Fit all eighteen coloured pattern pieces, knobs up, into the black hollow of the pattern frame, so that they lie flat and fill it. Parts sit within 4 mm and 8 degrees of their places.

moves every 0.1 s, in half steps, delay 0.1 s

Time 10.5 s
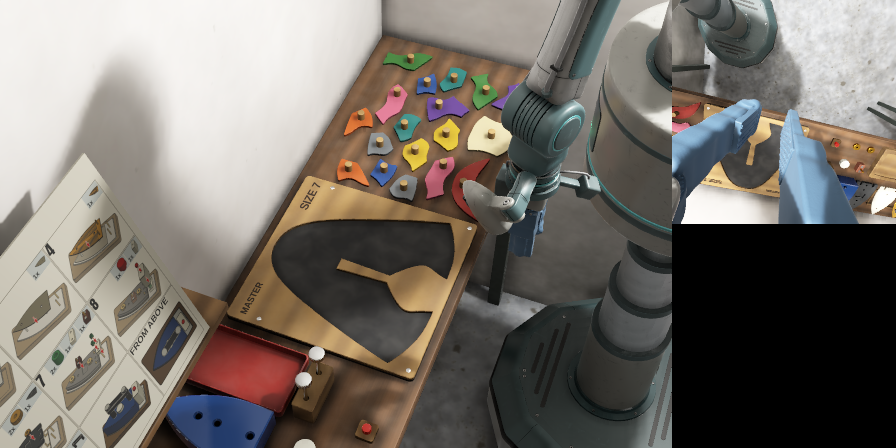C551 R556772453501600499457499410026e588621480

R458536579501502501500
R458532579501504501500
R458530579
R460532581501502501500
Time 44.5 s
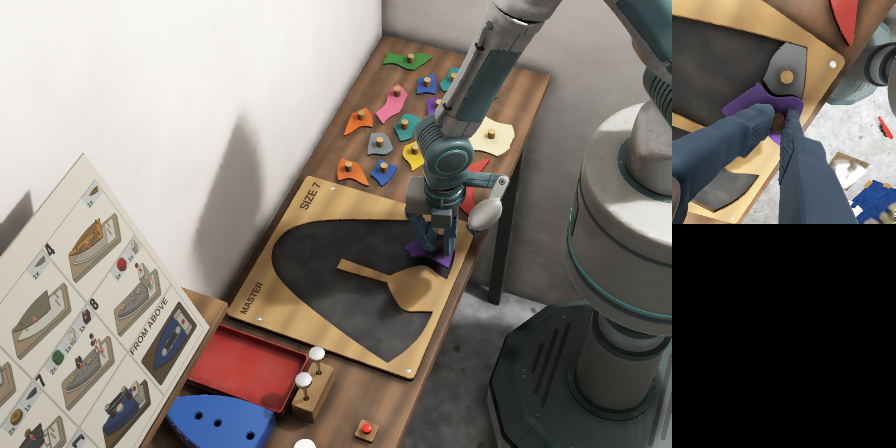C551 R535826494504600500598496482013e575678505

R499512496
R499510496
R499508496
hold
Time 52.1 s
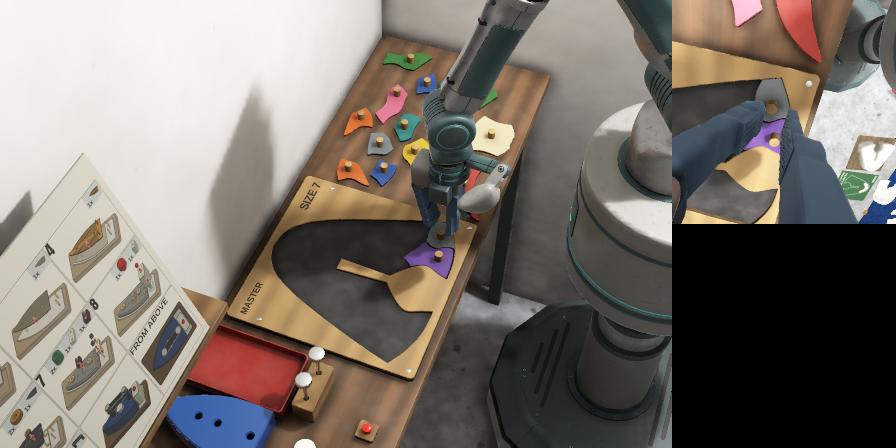C551 R538824505505600498587495451022e578675511

R517496551500536500500
R519494549501536501500
R517496548501536501500
R519498547500536500500
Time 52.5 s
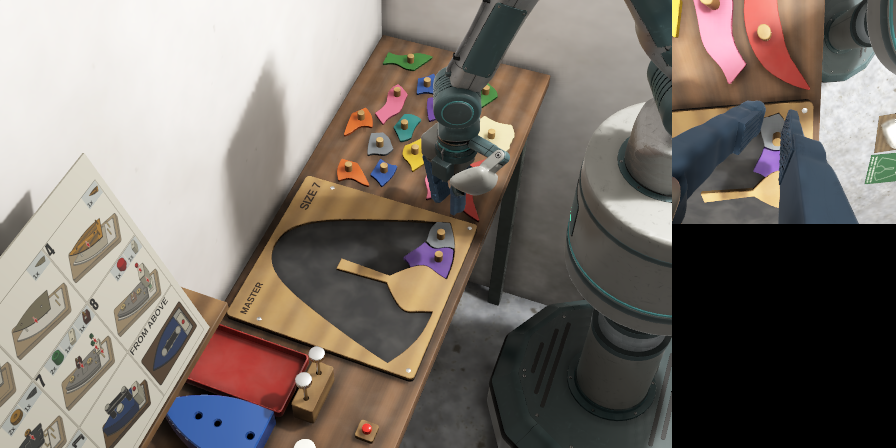C551 R542824515504600496569495428022e580674518

R519500547500536500500
R520500545503538500500
R520500545503538500500
R519500544500536500500
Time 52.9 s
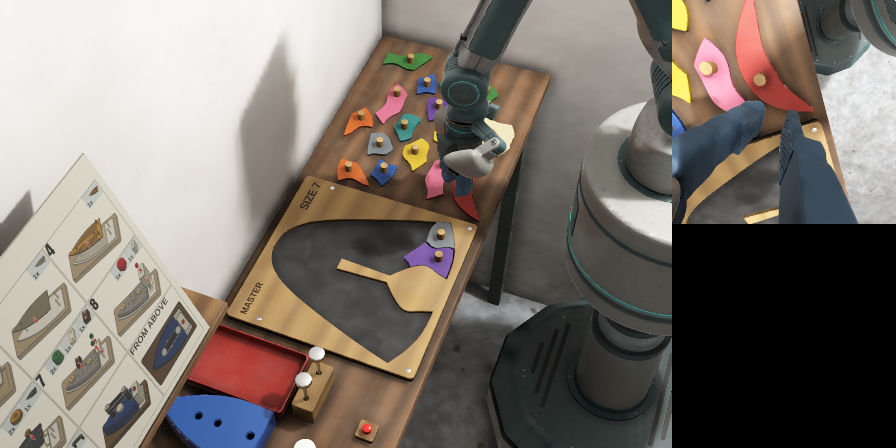C551 R546824525503600496546495411022e582673524

R519500541500532500500
R517500534501526501500
R513502521503520500500
R509506514501512499500
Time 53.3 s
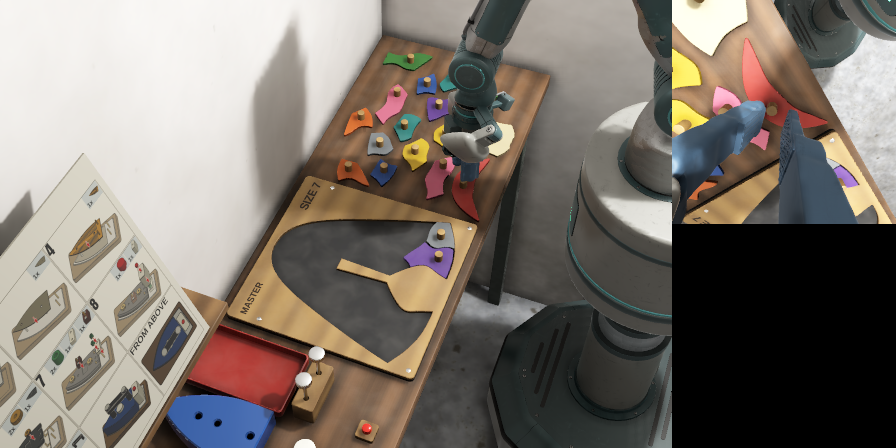C551 R549824534501600495525495403022e584672529

R504512507500506500500
R503516503
R501514499
R501510499
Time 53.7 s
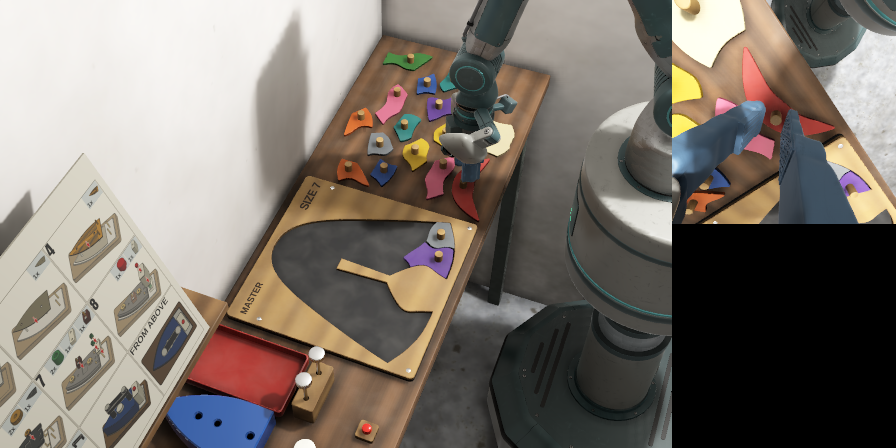C551 R550828535501600495521495402022e581674531

R501504499
R503502500
hold
hold
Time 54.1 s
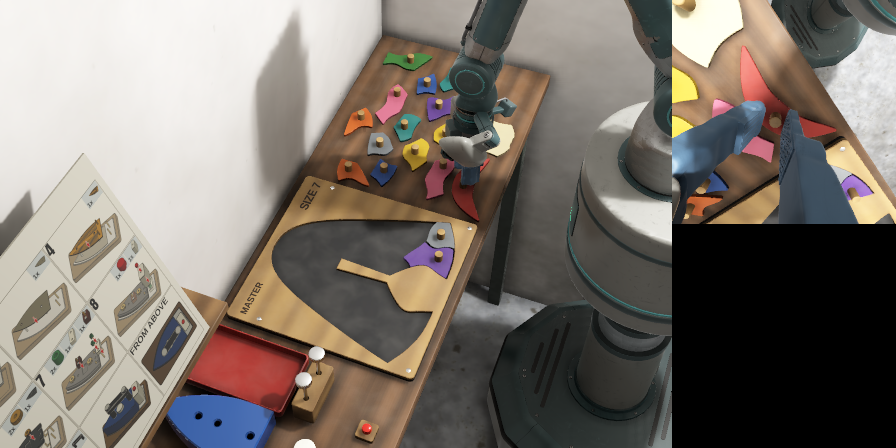C551 R550829535501600495521495402022e580675531

hold
R501498499
R499502496
R499506496
R500508497
R501508499
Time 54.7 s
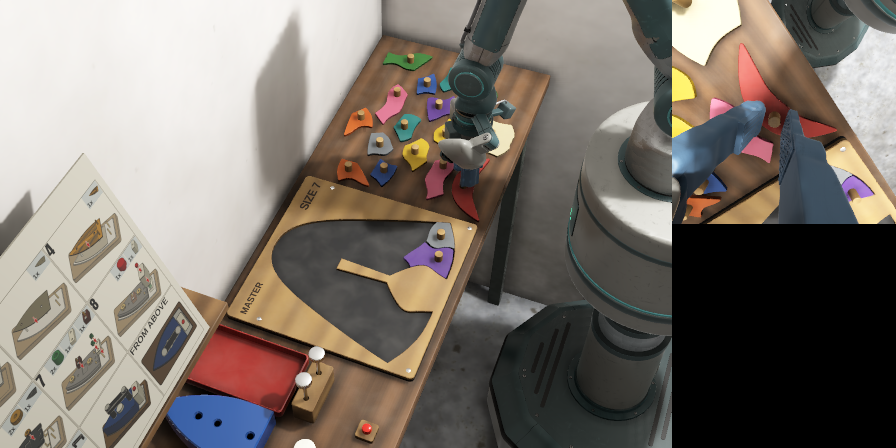C551 R549830534501600495521495402022e578675531

R501510499
R501510499
R501510499
R503508500
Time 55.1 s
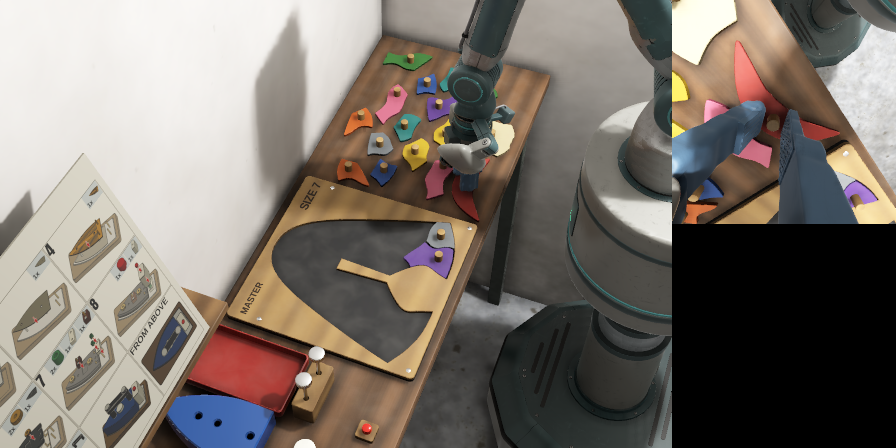C551 R549833534501600495521495402022e576677531

R503506500
R501504501
R500502500
hold
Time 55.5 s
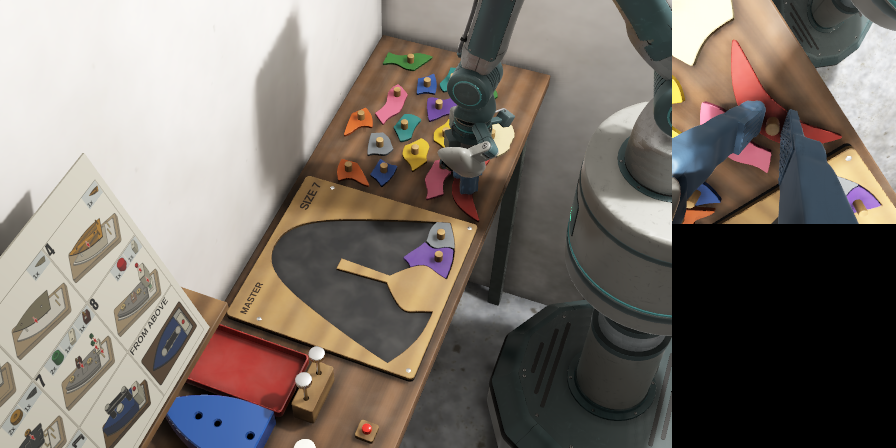C551 R549834534501600495521495402022e574678532

R503498500
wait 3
R501498501500500500488
hold
hold
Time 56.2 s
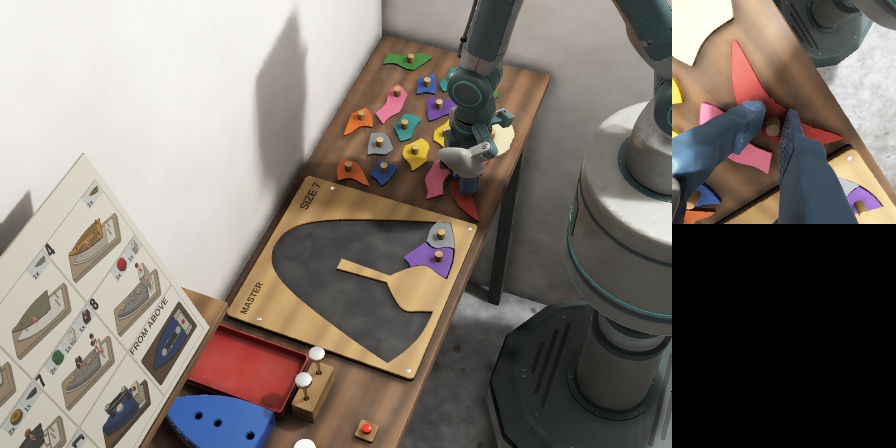C551 R549835534501600495521495402022e574679532

R501498499
hold
R501498499500500500496
hold
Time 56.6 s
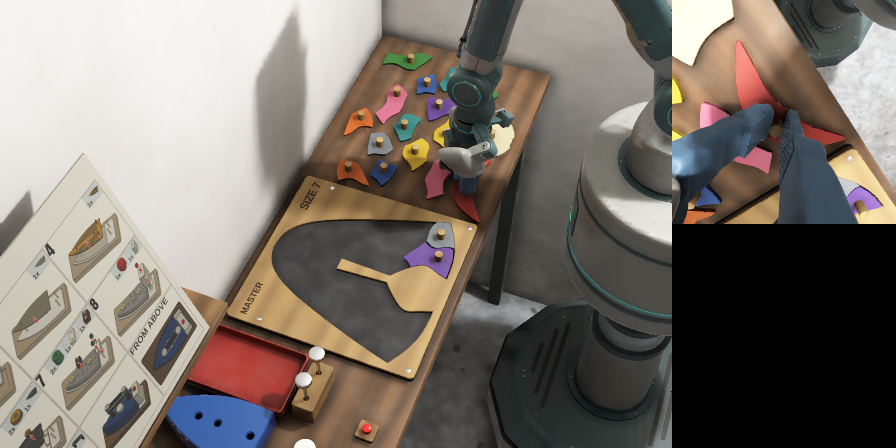C551 R549835534501600495521495402013e574679532

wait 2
R501496501
R501492501
R503486500
R504480501
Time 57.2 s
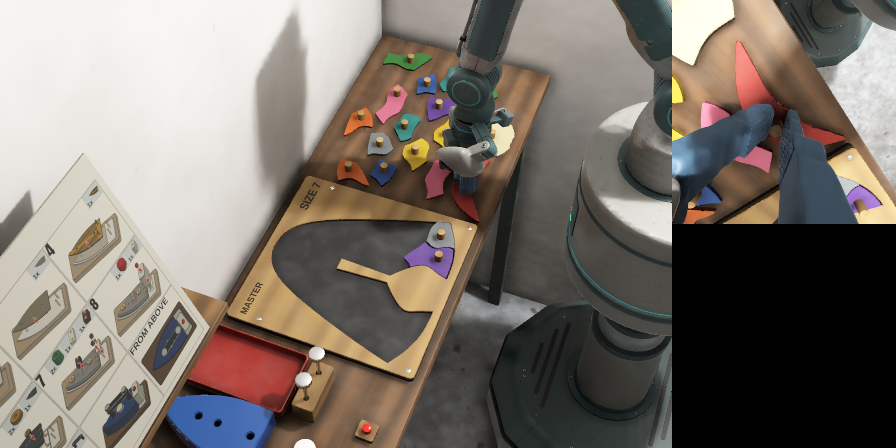C551 R549834534501600495521495402013e574678532

R504474501
R503470500
R503474500
R503478500
